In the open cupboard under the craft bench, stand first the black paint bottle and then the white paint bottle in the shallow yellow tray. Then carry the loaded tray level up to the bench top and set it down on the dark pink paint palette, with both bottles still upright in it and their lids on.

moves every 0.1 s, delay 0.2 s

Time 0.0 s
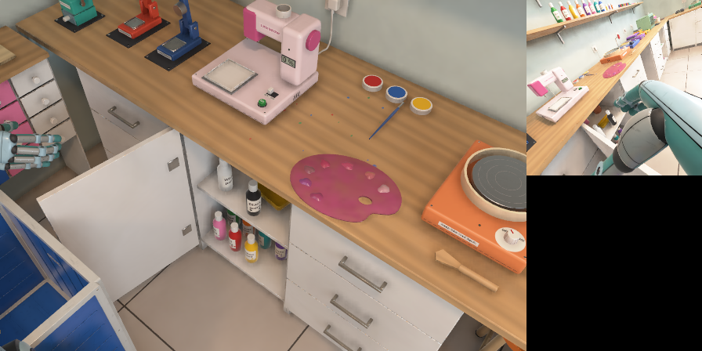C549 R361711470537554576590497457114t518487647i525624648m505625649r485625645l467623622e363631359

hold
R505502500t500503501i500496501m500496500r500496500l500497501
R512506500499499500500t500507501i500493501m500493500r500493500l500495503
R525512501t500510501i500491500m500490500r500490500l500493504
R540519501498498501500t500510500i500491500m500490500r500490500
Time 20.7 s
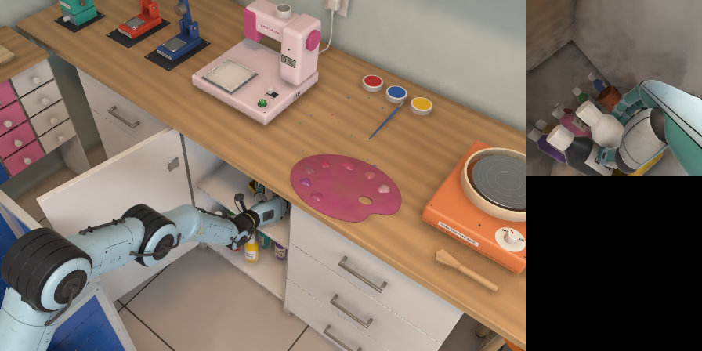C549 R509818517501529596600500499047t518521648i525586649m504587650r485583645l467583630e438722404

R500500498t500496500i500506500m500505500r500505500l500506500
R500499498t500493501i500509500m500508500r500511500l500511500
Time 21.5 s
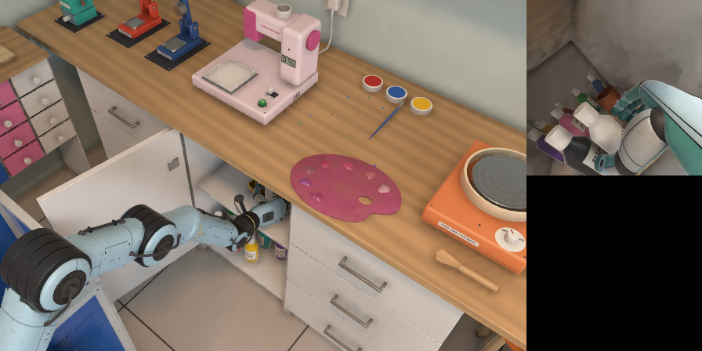C549 R509818516501529596600500499077t518508648i525603650m504603649r485603645l468604630e438722403

R501502504489487493500l500504499
R501503505487485492500l500503499
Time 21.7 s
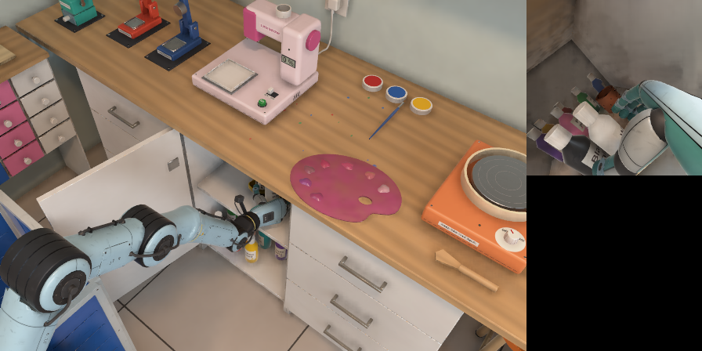C549 R509819515500530595600500501090t518501648i525610650m504609650r485610645l468608629e439722403

R501504504486485492500l499502499
R502504504485484492500
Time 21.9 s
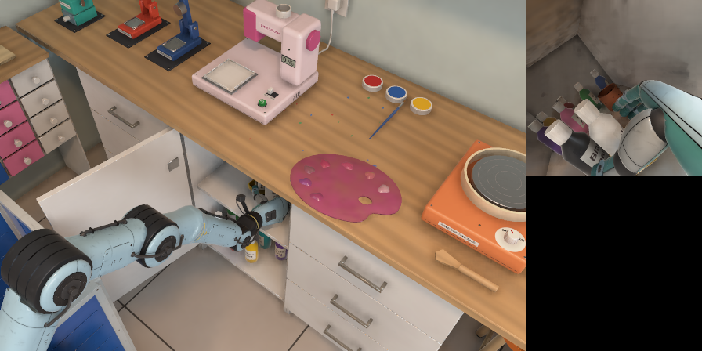C549 R509819516495536593600496507096t518498648i525613650m504612649r485613645l468612628e440721402

R501503504485484492500
R501504504485484492500
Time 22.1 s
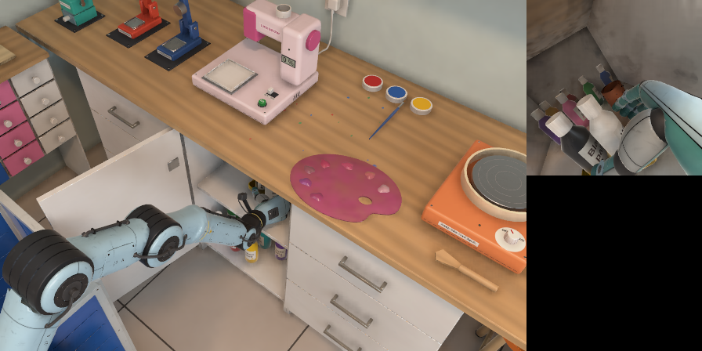C549 R508820517489543590598493516097t518498648i525613650m504612649r485613645l467613627e442720402

R501503504486484492500
R501504504486485492500
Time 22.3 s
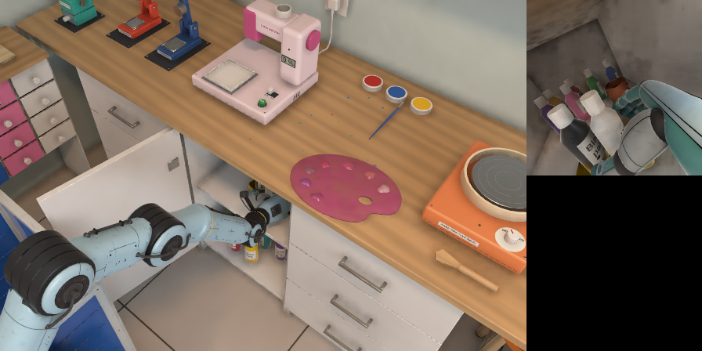C549 R508821517483550585596490525097t518498648i525613650m504613649r485613645l468610628e444719402

R501504504487485492500
R501504504488487493500
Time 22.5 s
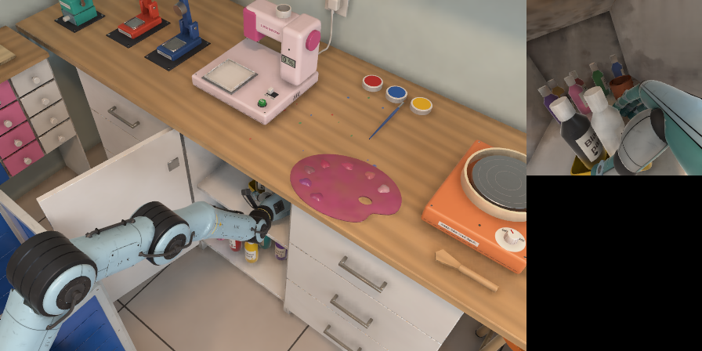C549 R508822518479557579593488534097t518498648i525613650m504613649r485613645l468610629e446717402

R500508505490489494500
R499513505492491496500
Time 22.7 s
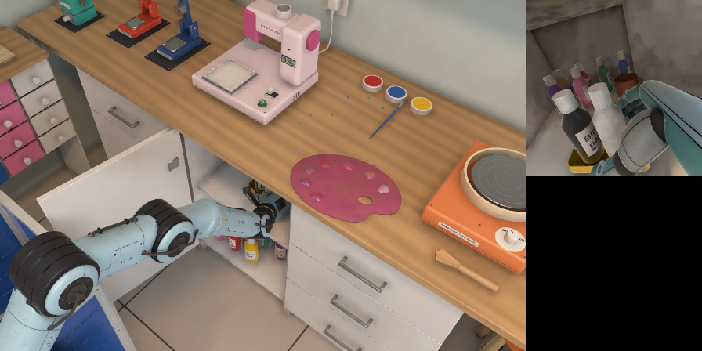C549 R508823518475564573589487543097t518498648i525613650m504613649r485613645l468610629e448716403

R498515506494492496500
R498517506495493497500
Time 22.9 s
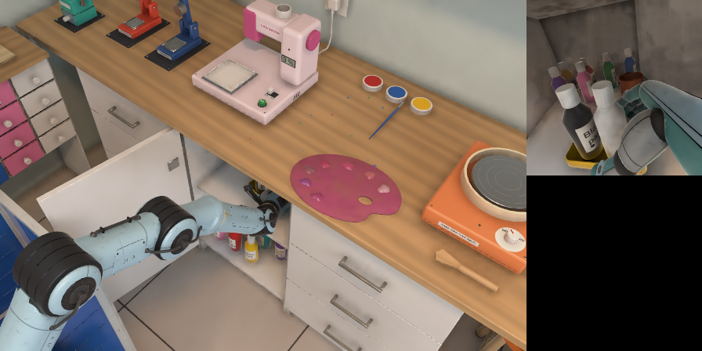C549 R508824519473569567586486549097t518498648i525613650m504613649r485613645l468610629e450715404

R497516505496493497500e504513505
R497514504497494498500
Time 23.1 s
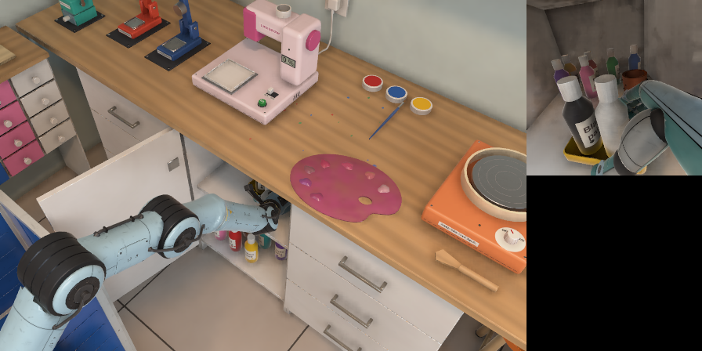C549 R508827520471572563583486554097t518498648i525613650m504613649r485613645l468610629e451716405

R498509503498496498500
Rl500503499
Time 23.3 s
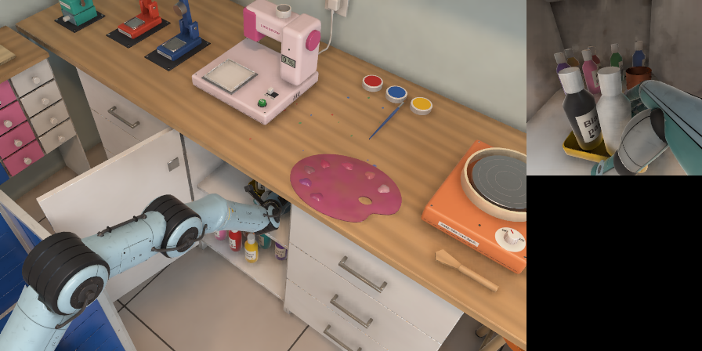C549 R507830520470574560581486557097t518498648i525613650m504613649r485613645l468610629e452718407

hold
Rl499505498
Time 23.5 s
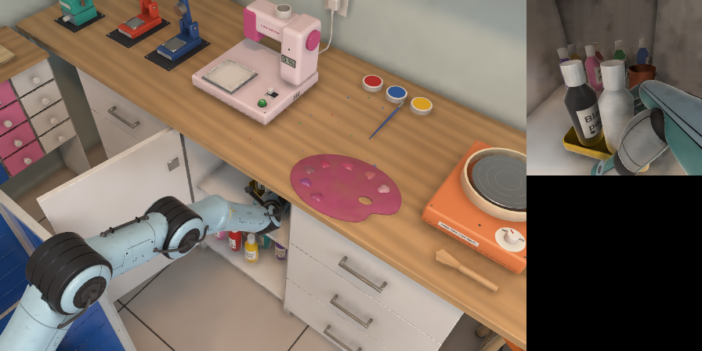C549 R507832521469575558579486560097t518498648i525613650m504613649r485613645l468610628e453720407

Rl499503499
hold
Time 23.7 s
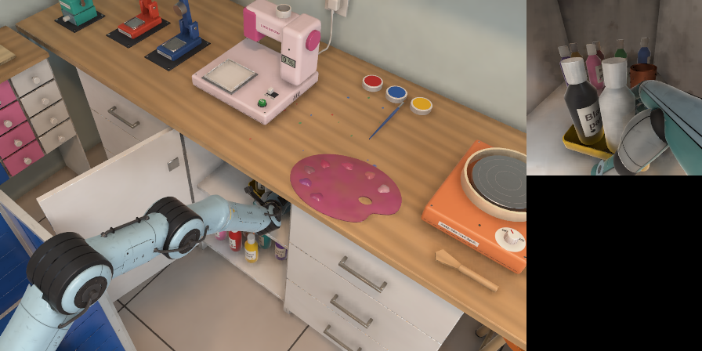C549 R507832521469576558578486560097t518498648i525613650m504613649r485613645l468612628e453720407

Rt500501500m501499500r500499500l500498501
Rt500505500i500497500m501495500r500496500l500495502
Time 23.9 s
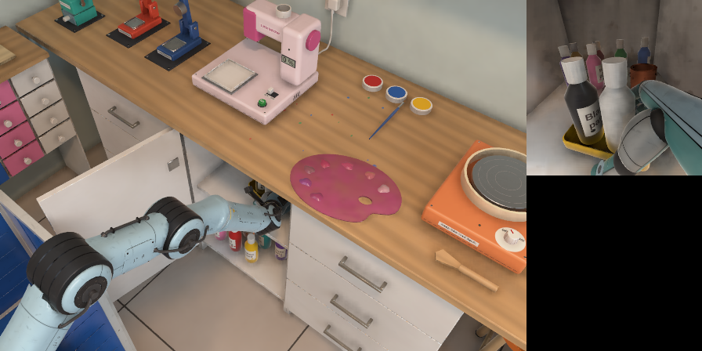C549 R507832521469576558578486560097t518498648i525613650m504613649r485613645l467615627e452720407

Rt500508500i500493500m500492500r500493500l500493503
Rt500510500i500491500m500490500r500490500l500491502
Rt500510500i500490500m500490500r500490500l500490501
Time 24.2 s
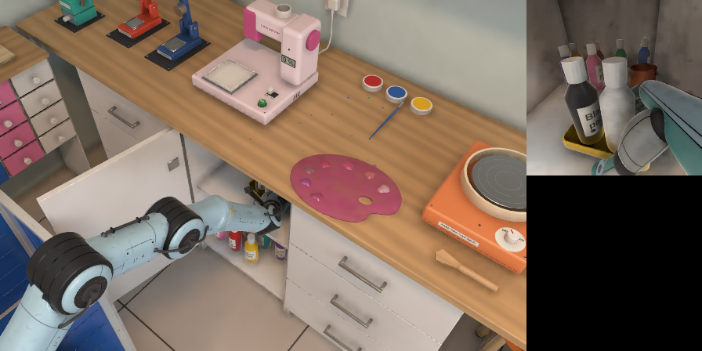C549 R507832521469576558579486560091t518502648i525611650m505609649r485610645l467611628e452720407

Rt500510500i500490500m500489500r500489500l501500500
Rt500498500i500490500m500489500r500490500l500504500
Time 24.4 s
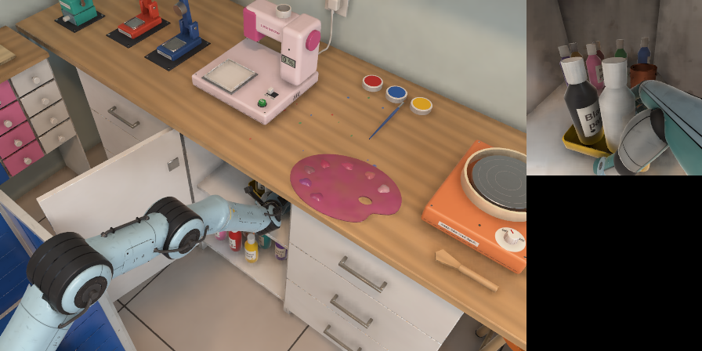C549 R507832521469576558579486560078t518508648i525604650m505603649r485604645l467604630e452720407

Ri500490500m500500499r500490500
Rt500508500i500500499m500499499r500500499l500499500
